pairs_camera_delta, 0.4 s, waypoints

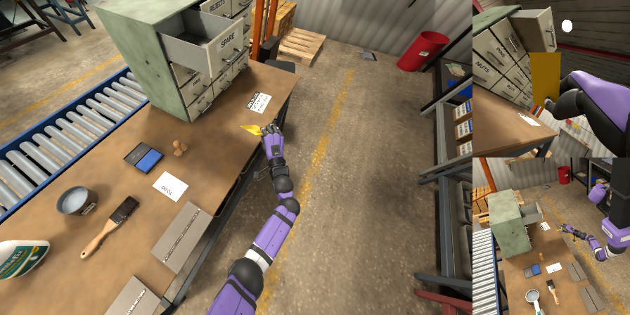R 116 -105 674, -15 -58 80, -7 -80 -59, 0, tips 21 52 119, 22 65 122, 6 58 120, -12 80 120, -28 81 106. Base. Camera 619, 0 -48 -88

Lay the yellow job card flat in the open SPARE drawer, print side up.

position x=-15 y=-77 z=-140 rotation rx=-4.9 ry=+11.1 rz=+2.3 thumb thumb_x=+1 thumb_y=+27 thumb_z=-19 index index_x=-1 index_y=-19 index_z=-6 middle middle_x=-1 middle_y=-12 middle_z=-6 ring ring_x=+0 ring_y=+0 ring_z=+0 little little_x=+0 little_y=+0 little_z=+0 | base forward=+0 left=+0 turn_left=+0.0
